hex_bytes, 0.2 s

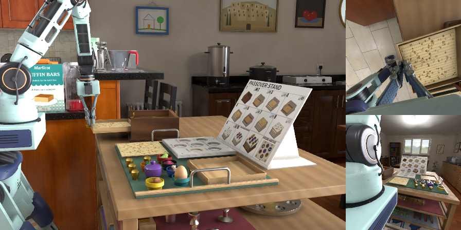R -365 303 1544, 4 100 1, 96 -4 27, 4. Base. Camera 376, 0 17 98, 100 -1 0

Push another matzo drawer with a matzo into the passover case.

8597807F77FD7F8871FF3800800800
